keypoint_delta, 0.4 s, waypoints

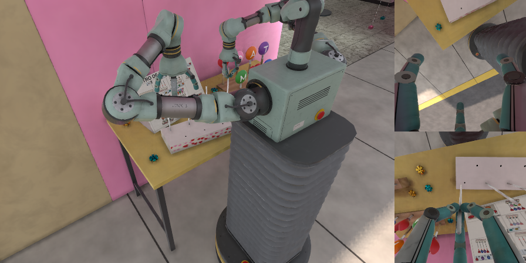R 132 696 1218, 2 100 0, -100 2 8, 4, tips 0 -10 147, 8 4 147, -9 5 147. L -95 520 790, 0 100 0, 84 0 54, 142, tips 0 82 147, 71 -41 147, -71 -41 147. Base. Camera 988, -3 66 75, 100 4 0

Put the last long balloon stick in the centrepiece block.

R485519487494499501503499500t500502499i497498499m503498498 L502500501499500499499499499 B500500499
